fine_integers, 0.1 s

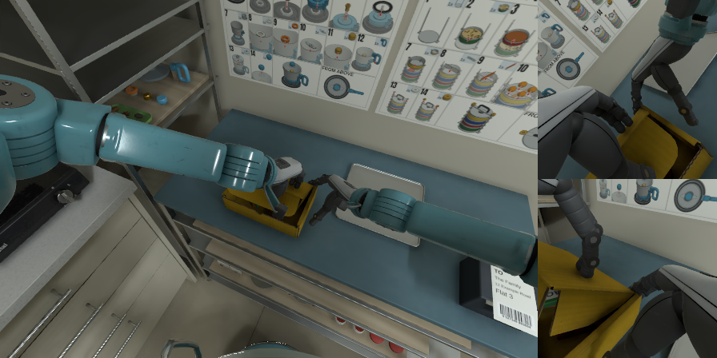R 481 -116 57, 5 59 -81, 100 -9 0, 96, tips 15 -12 123, 21 106 124, 4 106 125. L 463 -42 123, 5 -5 -100, -76 64 -7, 60, tips 16 -7 124, 21 -81 125, 4 -82 125. Base. Head 0 52. Camera 117 0 620, 62 0 -79, 0 -100 0
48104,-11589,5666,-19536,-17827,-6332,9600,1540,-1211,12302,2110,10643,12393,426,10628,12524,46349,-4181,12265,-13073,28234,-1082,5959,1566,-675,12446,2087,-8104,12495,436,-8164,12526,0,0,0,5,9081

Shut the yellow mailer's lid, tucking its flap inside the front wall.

48015,-11527,5573,-19518,-17834,-6293,9600,1543,-1235,12345,2114,10419,12466,424,10676,12512,46362,-3968,11082,-12747,27862,-2249,4482,1566,-1275,12446,2087,-8104,12595,437,-8182,12528,-9,14,0,23,9078
